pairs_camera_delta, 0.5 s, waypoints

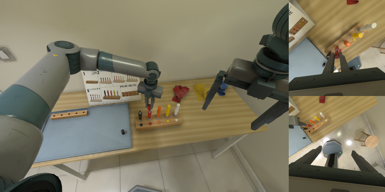R 260 57 387, 0 67 74, 86 38 -34, 128. L 31 61 767, 0 67 74, 93 27 -24, 20. Base. Camera 815, 0 -67 -75

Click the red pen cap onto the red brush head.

R: position x=-1 y=+0 z=-1 rotation rx=+0.0 ry=+0.1 rz=-0.1 | L: position x=+1 y=+6 z=+9 rotation rx=+0.3 ry=+0.3 rz=-0.2 grip=-20 | base forward=+0 left=+0 turn_left=+0.0
